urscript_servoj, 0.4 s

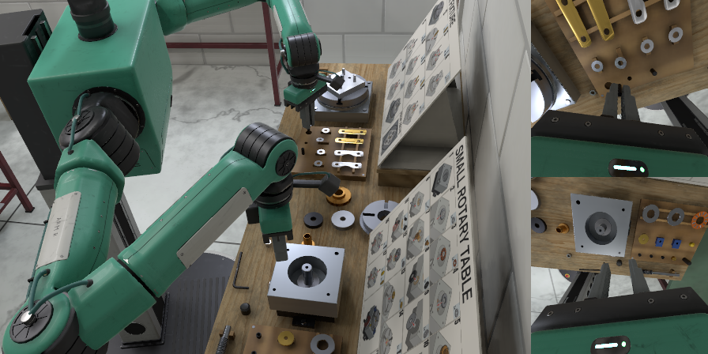R joints 109 90 -94 131 -80 101 -139, 377 -422 203, 0 0 -100, 3 -100 0, 30. L joints 85 35 -93 119 -97 87 38, 468 94 71, 0 0 -100, -73 -68 0, 7. Torso joints 632. Base. Camera 410 -1024 906, -5 74 -67, 99 -4 -12
servoj([1.8960, 1.5622, -1.6354, 2.2856, -1.3976, 1.7645, -2.4308]) # right
rq_move(186) # right
servoj([1.4856, 0.6038, -1.6226, 2.0742, -1.6871, 1.5172, 0.6566]) # left
rq_move(239) # left
set_torso([0.632])
set_base([0.000, 0.000, 0.0000])

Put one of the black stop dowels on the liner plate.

servoj([1.8957, 1.5623, -1.6355, 2.2848, -1.3978, 1.7643, -2.4317]) # right
rq_move(185) # right
servoj([1.5462, 0.7440, -1.5709, 2.0069, -1.5978, 1.5613, 0.3228]) # left
rq_move(255) # left
set_base([0.000, 0.000, -0.0003])
